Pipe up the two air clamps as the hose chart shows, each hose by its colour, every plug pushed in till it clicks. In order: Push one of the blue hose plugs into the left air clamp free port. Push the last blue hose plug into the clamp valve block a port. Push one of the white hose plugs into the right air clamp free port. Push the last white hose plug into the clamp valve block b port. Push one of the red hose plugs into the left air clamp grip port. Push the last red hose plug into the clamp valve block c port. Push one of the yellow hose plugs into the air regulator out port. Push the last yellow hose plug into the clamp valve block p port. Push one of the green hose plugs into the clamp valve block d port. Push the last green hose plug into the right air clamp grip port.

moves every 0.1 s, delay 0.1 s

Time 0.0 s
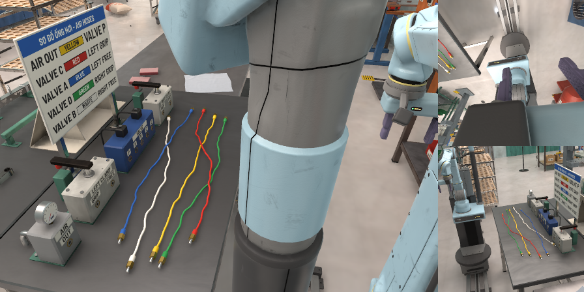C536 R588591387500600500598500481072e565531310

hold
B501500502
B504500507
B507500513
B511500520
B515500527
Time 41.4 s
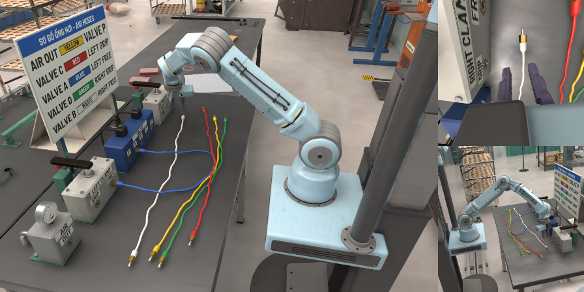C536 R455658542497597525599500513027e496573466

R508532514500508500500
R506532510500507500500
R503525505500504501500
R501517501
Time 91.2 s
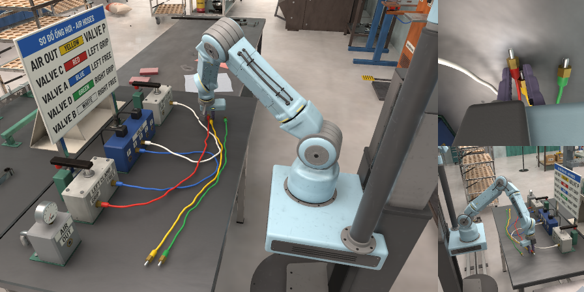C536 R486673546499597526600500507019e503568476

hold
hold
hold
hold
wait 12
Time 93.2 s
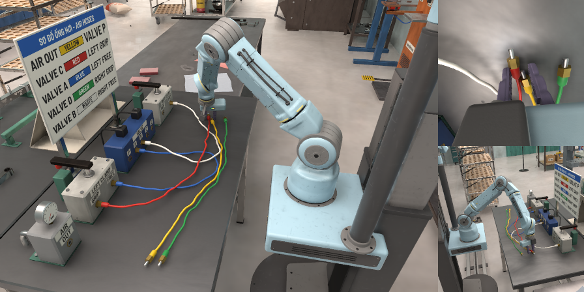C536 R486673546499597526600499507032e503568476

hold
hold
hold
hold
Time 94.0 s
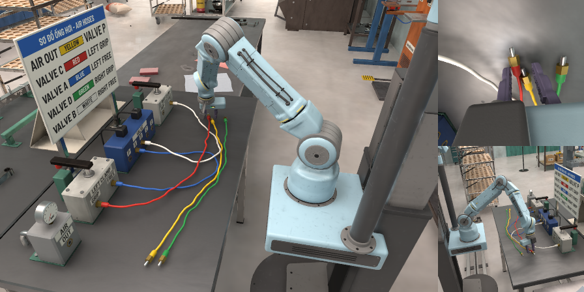C536 R486669546499597526600500507032e504566473

R501470491
R502472486
R503481487
R501489492
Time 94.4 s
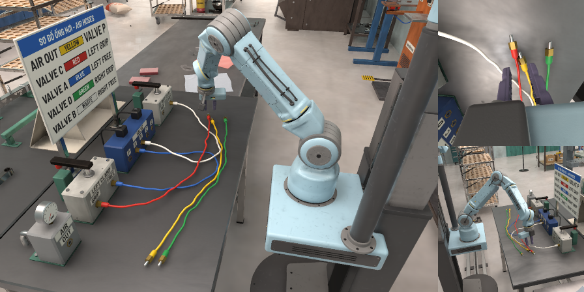C536 R487658541498597526600500507026e508559466

R500495496
hold
hold
hold
hold
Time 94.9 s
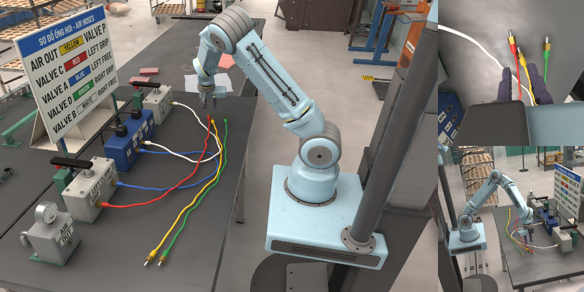C536 R487656540499597526600499507026e508558465

R499505505
R498512509
R498523513
R498531514500499500500
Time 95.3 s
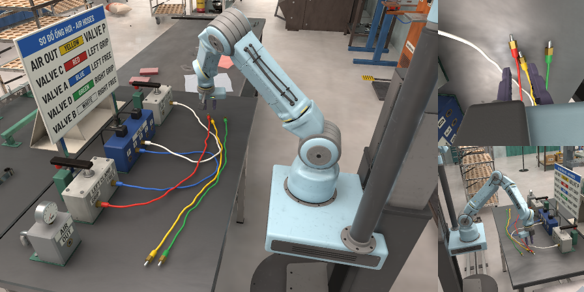C536 R486662543499597526600499507026e506562469

R498530510
R499525505
R499517502
R499511500
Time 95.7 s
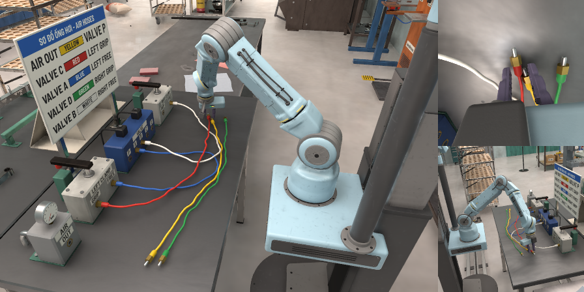C536 R485673547499597526600499508026e503568475

hold
R500502500
hold
R500502500500500500474
hold
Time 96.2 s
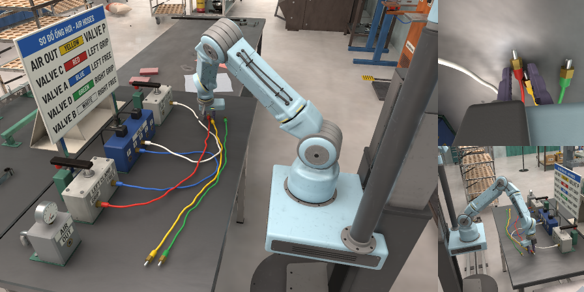C536 R485673546498597526600500508026e503569476

hold
hold
hold
hold
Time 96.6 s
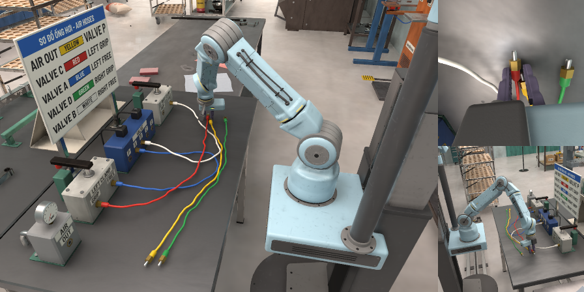C536 R485673546498597526600500508019e503569476

hold
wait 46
R500502500500500500514
R500502500500500500513
hold
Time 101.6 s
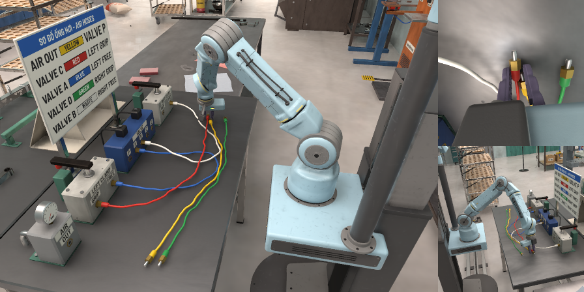C536 R485673546498597526600500508022e503569476

hold
hold
hold
hold
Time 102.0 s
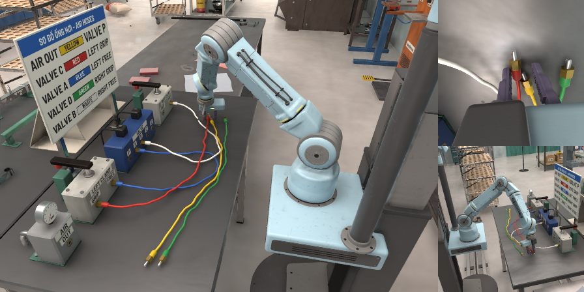C536 R485673546498597526600500508032e503569476

hold
hold
R499498500
R499492499
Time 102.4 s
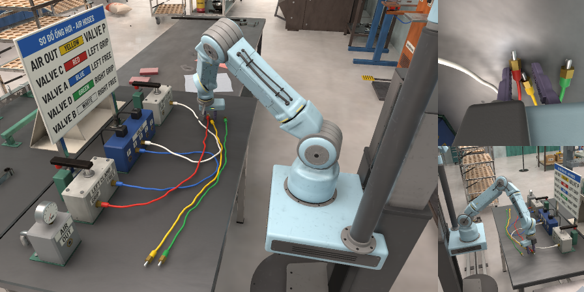C536 R485673546498597526600500508032e503569476

R499480498
R499471495500500500494
R500470490
R502472486
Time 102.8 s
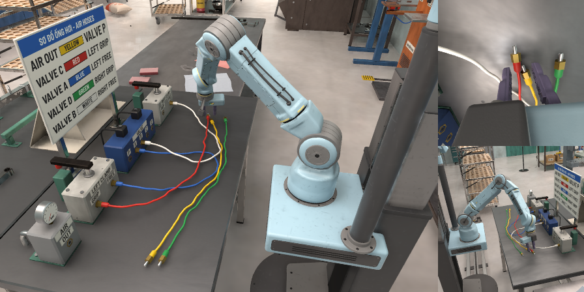C536 R485664545498597526600500508027e506563470

R503480488
R502489491
R501496496
hold
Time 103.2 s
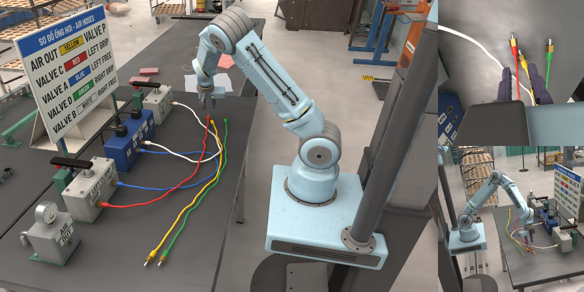C536 R486657540498597526600500508026e508558465

hold
hold
hold
R499505504
R498511508500501500500
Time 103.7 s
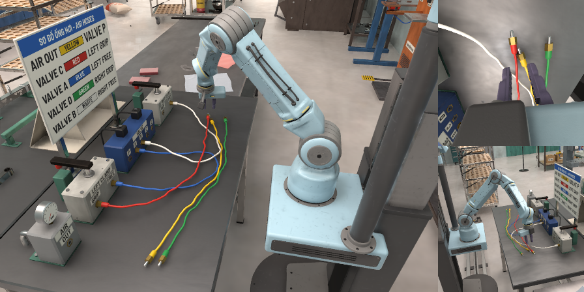C536 R486657540498597526600500508026e508559466

R497522512500503500500
R497530513500504500500
R498530510500504500500
R500524506
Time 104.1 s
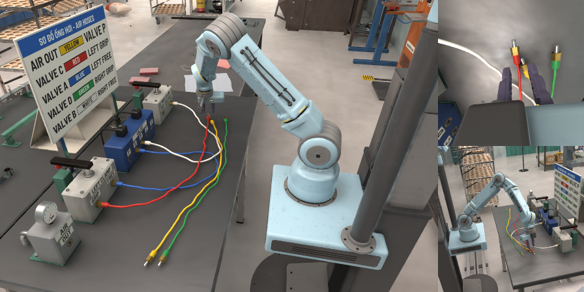C536 R485667545500597526600499504026e503567472

R500516502
R500511500
hold
R500502500
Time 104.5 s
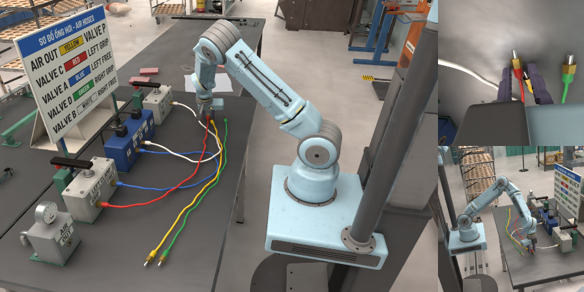C536 R485673546499597526600500502026e501570474

R500501500500500500490
R500502500500500500474
hold
hold
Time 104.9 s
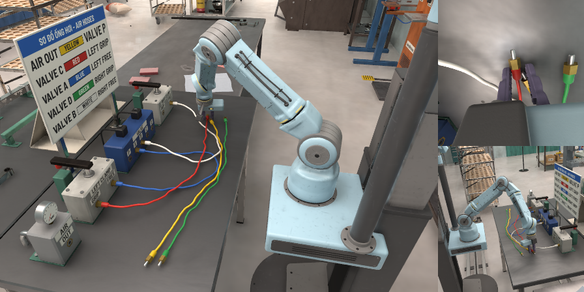C536 R485673546499596526600500502020e501570474

hold
hold
hold
hold
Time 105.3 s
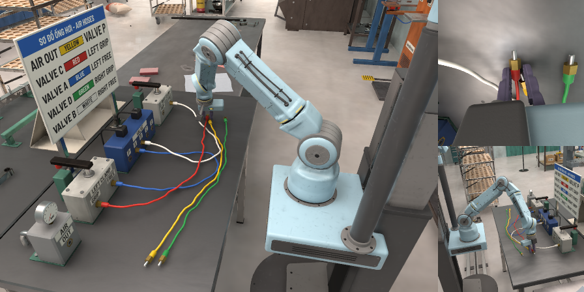C536 R485673546499596526600500502019e501570474

hold
hold
hold
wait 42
R500502500499500500514
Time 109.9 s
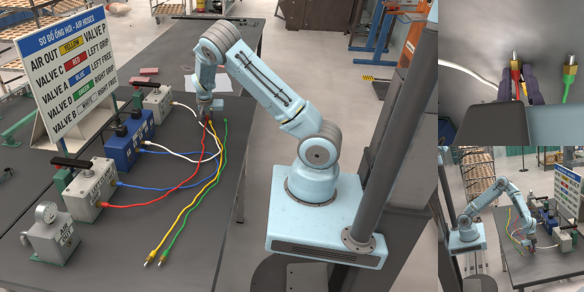C536 R485673546499597526600500503019e501569474

R500502500499500500513
hold
hold
hold
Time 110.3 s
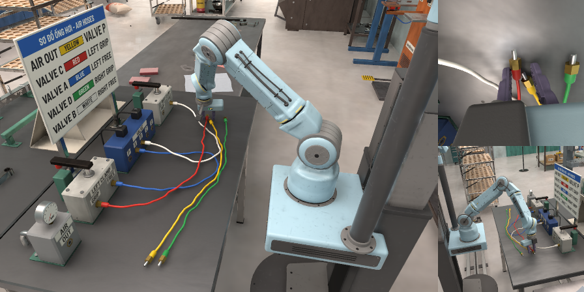C536 R484673546499597525600500503031e501570475

hold
hold
hold
R501497501
R501491501e499498493
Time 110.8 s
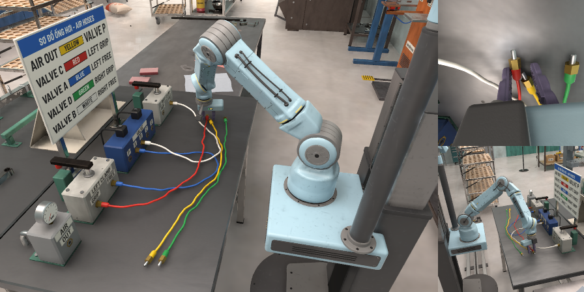C536 R484673546499597525600500502032e501569475

R499479499e501492488
R498471495500500500494e506486485
R499468491e509482482
R501473486e509483481
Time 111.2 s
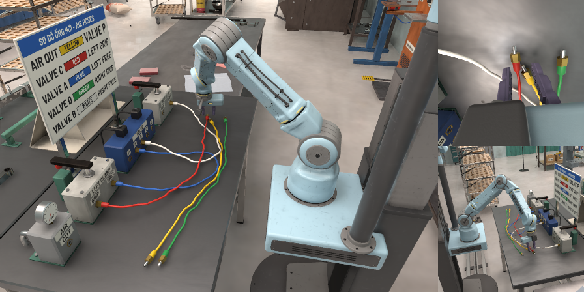C536 R484664545499597525600500503028e504564468

R501481487e507487484
R501489491e504492490
R500496496e502496495
hold
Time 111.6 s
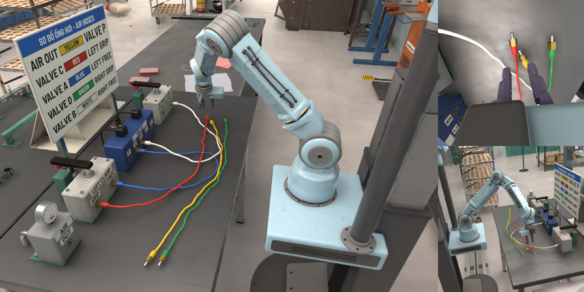C536 R485657540499597525600500503026e506560464

R500500500
hold
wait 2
R500505504500501500497
R499510508
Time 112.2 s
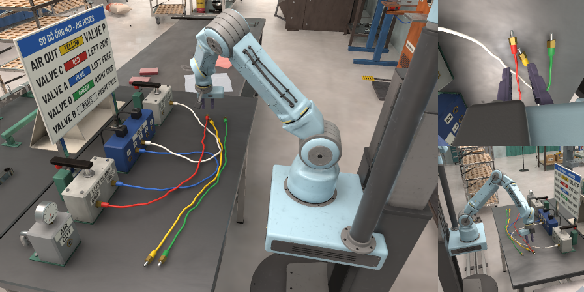C536 R485656540499597525600500502026e505561464

R499520511500503500500
R499526511500504500500
R499525509
R499520504
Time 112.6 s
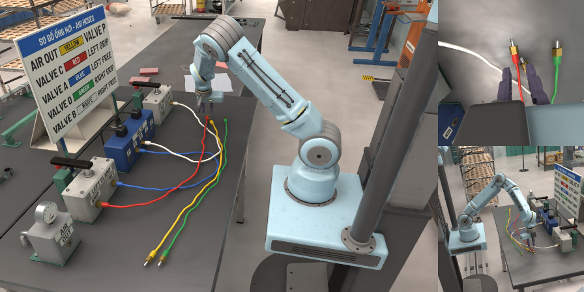C536 R484666545501597525600500498023e501568470

R500514501
R499510500
R493506500
R488503500
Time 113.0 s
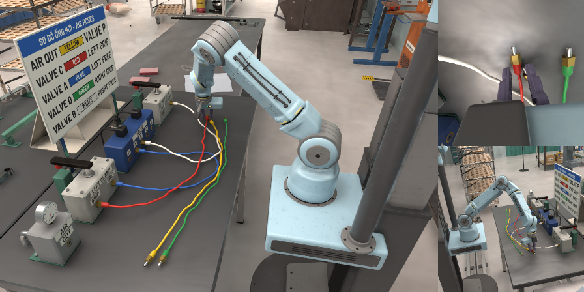C536 R484671546501597525600500498023e500570472

R490502500
R497502500
R501505500
R502509500500501500500
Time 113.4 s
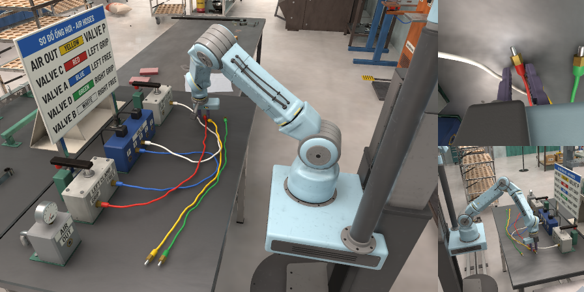C536 R481672546501597526600500498023e498572471

R502509500500501500477
R501509499
hold
hold
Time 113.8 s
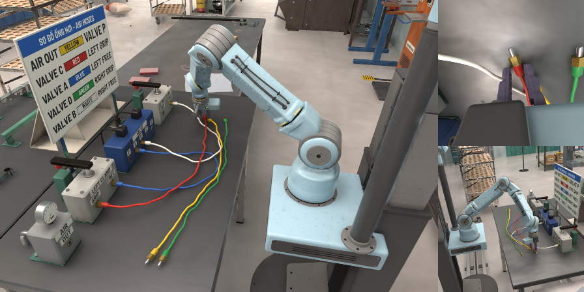C536 R481672546501597526600499497014e498572471

hold
hold
hold
hold
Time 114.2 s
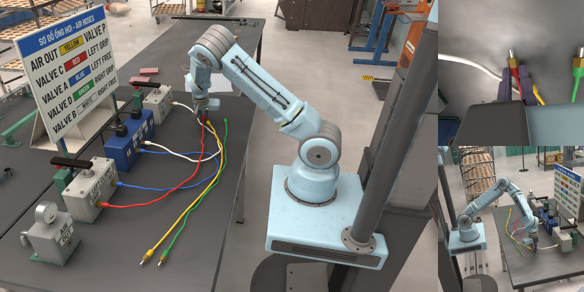C536 R481672546501596526600500497013e498572471

hold
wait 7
R500500499
R499491498499499500500
R497477495500494500500
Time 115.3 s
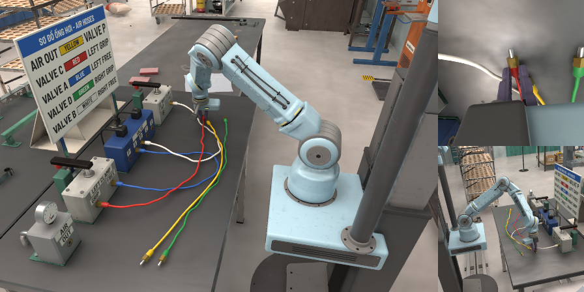C536 R481672545501597526600500497013e499571471

R495466491500489500500
R494467487500485500500
R492471484500482500500
R490476481500481500500
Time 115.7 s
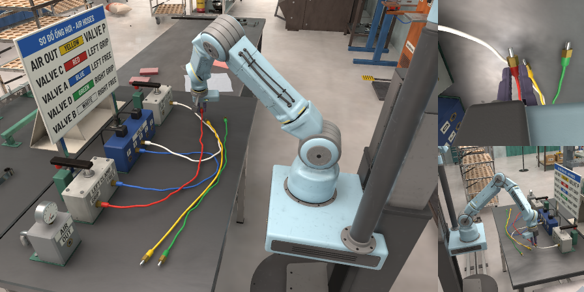C536 R479659541496597526599500516013e507560466

R490480480500482500500
R489484479500483500500
R490488481500485500500
R494494489500491500500
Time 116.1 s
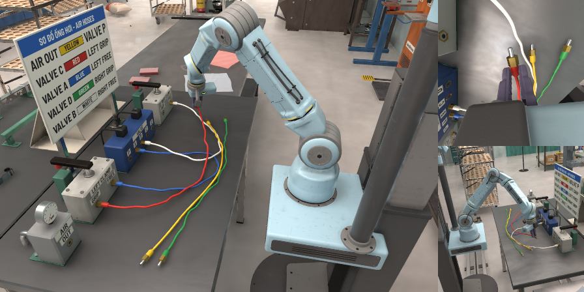C536 R474650532489597524591500542013e513553461

hold
R500500500
R500500500
R499499498500499500500
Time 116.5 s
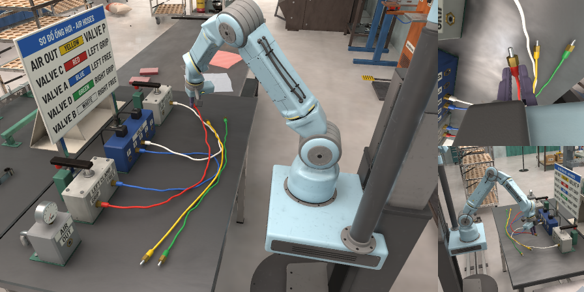C536 R474649530488597523589500546013e514553461

R495496491500494500500
R490493482500488500500
R487493476500484500500
R485495473500482500500
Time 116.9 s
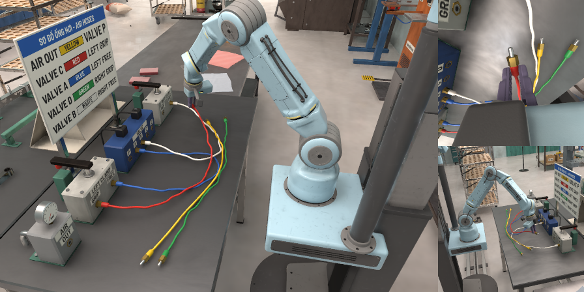C536 R471647525485597522582500557013e517550459

R484498472500481501500
R484500471500481501500
R484503473500482500500
R483506473500481500500
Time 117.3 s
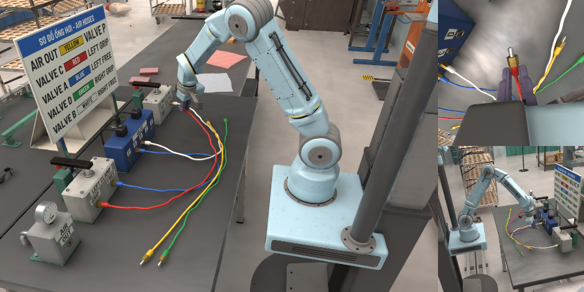C536 R464647512479596517563500578013e520548457

R482509474500481500500
R482511476500482501500
R482514478500482501500
R482517480500482500500
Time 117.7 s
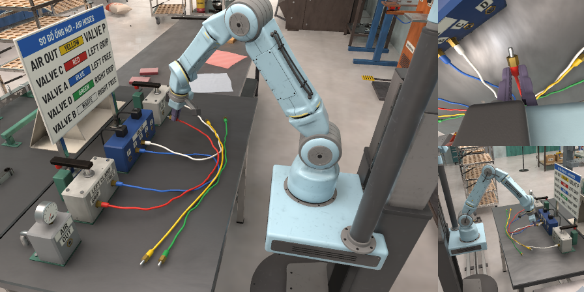C536 R456651501475596511539500592013e518549459

R478523483500485500500
R475527486500489500500
R479521492
R485512498
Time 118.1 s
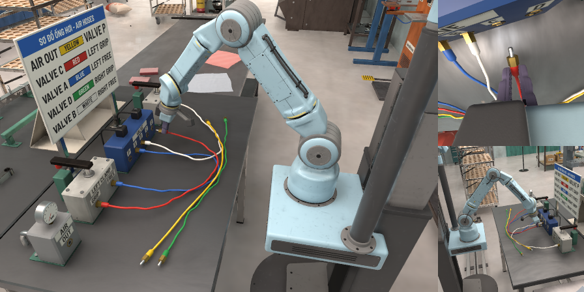C536 R447661494474596505519500598013e510556461

R492504500500500501500
hold
hold
hold
